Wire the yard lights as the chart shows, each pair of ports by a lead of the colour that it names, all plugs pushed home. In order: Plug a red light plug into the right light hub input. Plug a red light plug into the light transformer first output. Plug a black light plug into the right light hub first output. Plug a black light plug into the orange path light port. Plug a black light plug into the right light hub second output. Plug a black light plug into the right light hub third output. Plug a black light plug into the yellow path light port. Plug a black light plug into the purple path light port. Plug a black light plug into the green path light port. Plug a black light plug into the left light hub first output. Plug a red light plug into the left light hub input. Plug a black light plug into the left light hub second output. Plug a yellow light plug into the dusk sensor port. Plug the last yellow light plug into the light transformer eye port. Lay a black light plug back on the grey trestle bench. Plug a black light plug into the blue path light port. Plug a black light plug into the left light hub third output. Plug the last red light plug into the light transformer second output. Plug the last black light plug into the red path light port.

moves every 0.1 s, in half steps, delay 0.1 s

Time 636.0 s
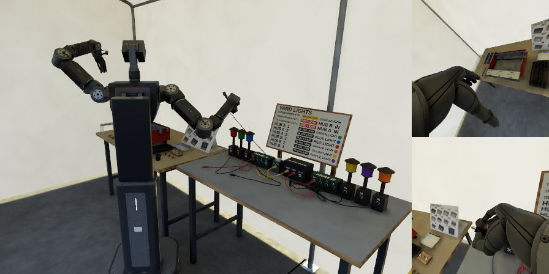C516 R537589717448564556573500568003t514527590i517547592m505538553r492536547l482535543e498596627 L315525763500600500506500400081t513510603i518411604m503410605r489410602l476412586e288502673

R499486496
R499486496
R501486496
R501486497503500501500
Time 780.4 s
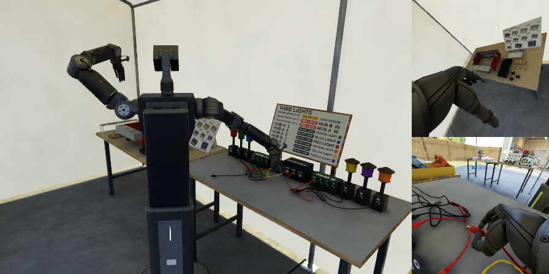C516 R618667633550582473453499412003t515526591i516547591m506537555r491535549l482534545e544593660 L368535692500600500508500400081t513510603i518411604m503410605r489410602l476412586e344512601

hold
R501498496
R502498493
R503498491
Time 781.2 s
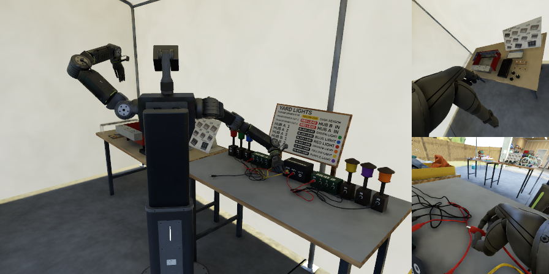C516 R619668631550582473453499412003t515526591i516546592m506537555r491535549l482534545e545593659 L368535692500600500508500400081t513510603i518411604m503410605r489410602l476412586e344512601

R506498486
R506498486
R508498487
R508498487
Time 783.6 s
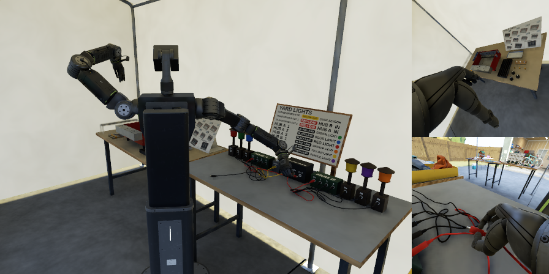C516 R628667619550582473453499412002t514526591i516546592m506537555r491535549l482534545e552595652 L368535692500600500508500400081t513510603i518411604m503410605r489410602l476412586e344512601

R508500487
R508498485
R508498485502500499500
R506498486e501508496
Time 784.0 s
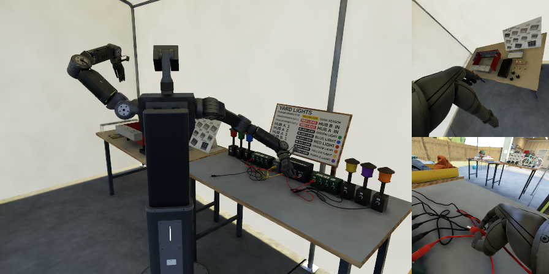C516 R630667617550582473453499412002t515527591i515547592m506537555r491535549l482534545e554595650 L368535692500600500508500400081t513510603i518411604m503410605r489410602l476412586e344512601

R507498487e500512494
R507498487e502510493
R508498487
R508498485
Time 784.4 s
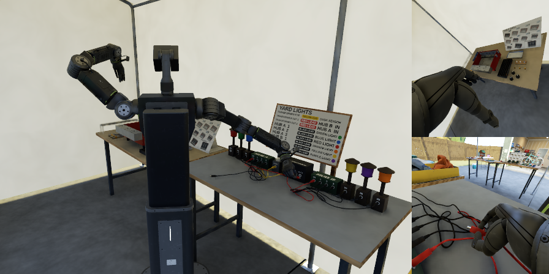C516 R631667615551582473453500412002t515527591i515547592m506537555r491535549l482534545e554597650 L368535692500600500508500400081t513510603i518411604m503410605r489410602l476412586e344512601

R508498485
R508498485
R508500485
R510500484
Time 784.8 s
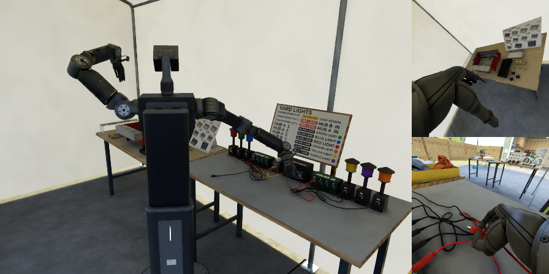C516 R633667613551582473453500412002t515527590i515547592m506537555r491535549l482534545e555597648 L369535692500600500508500400081t513510603i518411604m503410605r489410602l476412586e344512601

R510500484
R508500485
R508500485
R507498487
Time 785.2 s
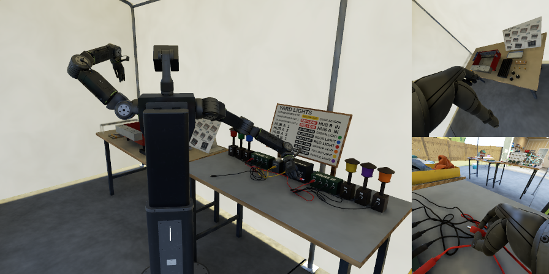C516 R635668611551582473453500412002t515527591i515547592m506537555r491535549l482534545e557598646 L369535692500600500508500400081t513510603i518411604m503410605r489410602l476412586e344512601

R507498489e503510489
R505500490e501512489
R505500490e501510491
hold
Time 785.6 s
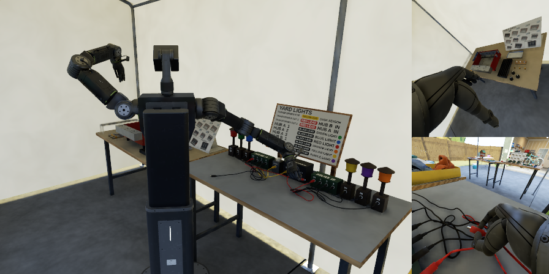C516 R636668609550582473453500412002t515527591i515547592m506537555r491535549l482534545e558599644 L369535692500600500508500400081t513510603i518411604m503410605r489410602l476412586e344512601

R502498493
hold
hold
R499498498
hold
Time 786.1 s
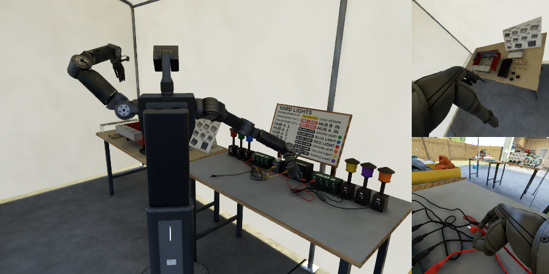C516 R636668608551582473453500412002t515527590i515547592m506537555r491535549l482534545e558599643 L369535692500600500508500400081t513510603i518411604m503410605r489410602l476412586e344512601

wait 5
R493502498500498500500
R486504496500496500500
R475506493501492502500
R467508489501490504500
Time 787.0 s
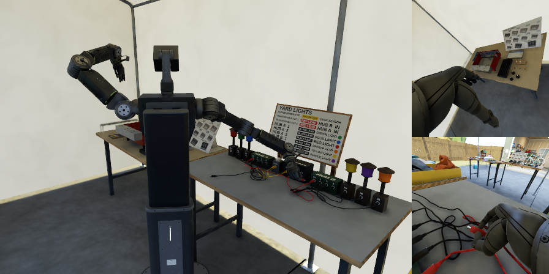C516 R636668608551582474454500411002t515527590i515547592m506537555r491535549l482534545e557599644 L369534692500600500508500400081t513510603i518411604m503410605r489410602l476412586e344512601

R458512488501486504500
R453516485501484504500
R451518484500482506500
R452522486500482506500
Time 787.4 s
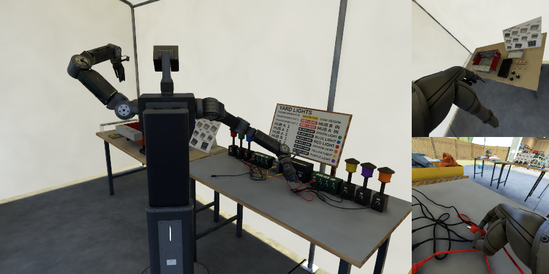C516 R629670607551583478461500408002t515527590i515547592m506537555r491535549l482534545e551599651 L369535692500600500508500400081t513510603i518411604m503410605r489410602l476412586e344512601

R451524484502482506500t500505498i501495497r500501499l500501499
R451528484502482506500t500504498i501496498m500501499
R454528481502482506500t500505498
R457528484500482506500i501495498r500500499
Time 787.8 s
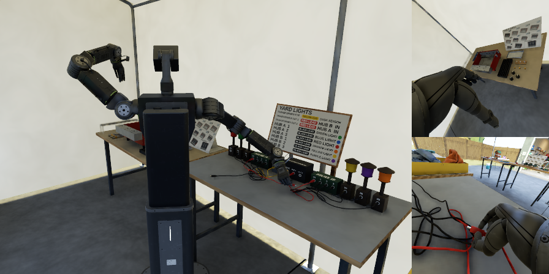C516 R621675604550585485472499404002t515527590i516546592m506537555r492536549l482535544e546599656 L368535692500600500508500400081t513510603i518411604m503410605r489410602l476412586e344512601

R462526487500484506500t501506497i501494497m500500499l500500499
R467524489499486504500t501506498
R474520489501490504500t500505498i500496498
R481516491501492502500t500504498
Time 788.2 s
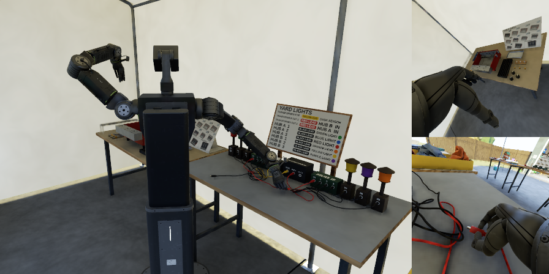C516 R614680602549587490482499402003t515527591i516546592m506538554r492536548l482535543e543599657 L368535692500600500508500400081t513510603i518411604m503410605r489410602l476412586e344512601

R487510493m500500501l500500501
Rr500500501
hold
hold
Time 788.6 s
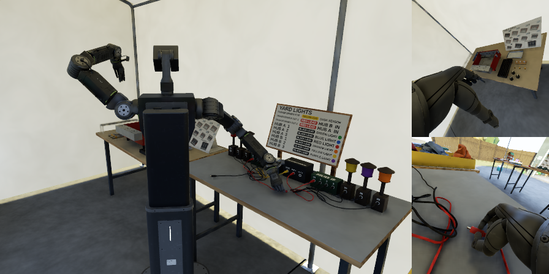C516 R611682602548587492486499401003t515526591i516546592m506538554r492535548l482535544e542599658 L368535692500600500508500400081t513510603i518411604m503410605r489410602l476412586e344512601

hold
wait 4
R499500498
R499504496
R499508496
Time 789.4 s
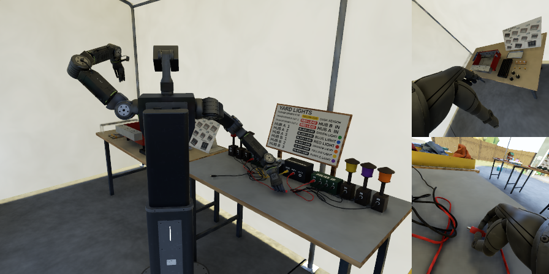C516 R611682602548587492486499401003t515526591i516546592m506538554r492535549l482535544e542599658 L368535692500600500508500400081t513510603i518411604m503410605r489410602l476412586e344512601

R501510497
R502508499
R500508500
R497508499
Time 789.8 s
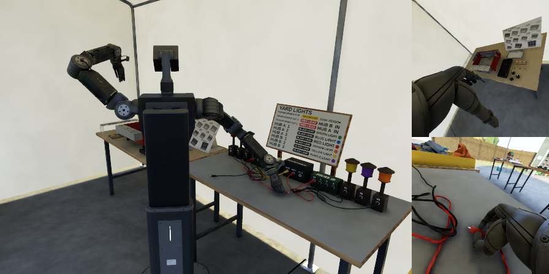C516 R612684601548587492486499401003t515526591i516546592m506538554r492535549l482535544e542601657 L368535692500600500508500400081t513510603i518411604m503410605r489410602l476412586e344512601

R499510498
R500510500
R500510500
R499500498t500505498
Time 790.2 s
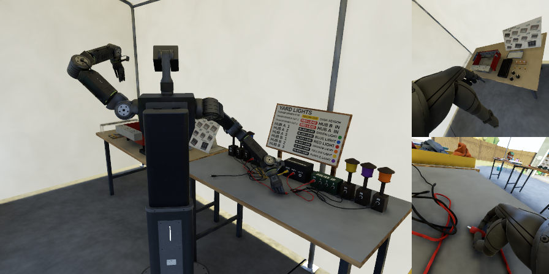C516 R612685601548587492486499401003t515526591i516546592m506538554r492535549l482535544e542602656 L368535692500600500508500400081t513510603i518411604m503410605r489410602l476412586e344512601

R500498500t500506497i501496498
Rr500500499
Rm500500499
Rt500506498
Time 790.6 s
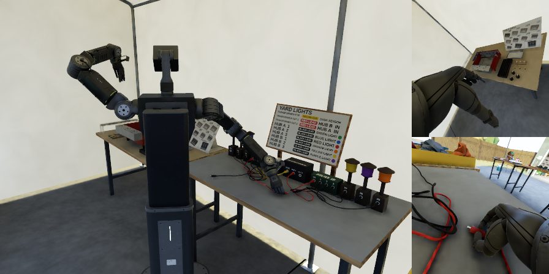C516 R612685602548587492486499401003t515526590i516546591m506538554r492535549l482535544e542602656 L368535692500600500508500400081t513510603i518411604m503410605r489410602l476412586e344512601

hold
Rt500505498i500497498l500500499
Rm500500501l501500500
Rt501504498
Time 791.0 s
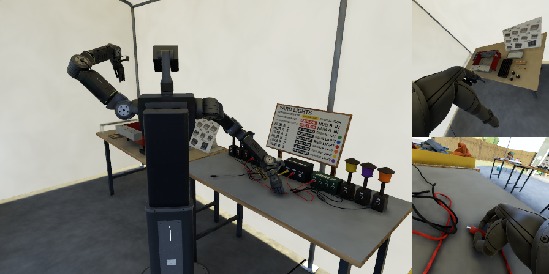C516 R612685602548587492486499401003t514527591i516546591m506538553r492535548l481535544e542602656 L368535692500600500508500400081t513510603i518411604m503410605r489410602l476412586e344512601

Rt500502499i500498499l500500501
Rt500499500i501500500m500500499l499500500
Ri500501500m500500499
Rt500498500i500502500
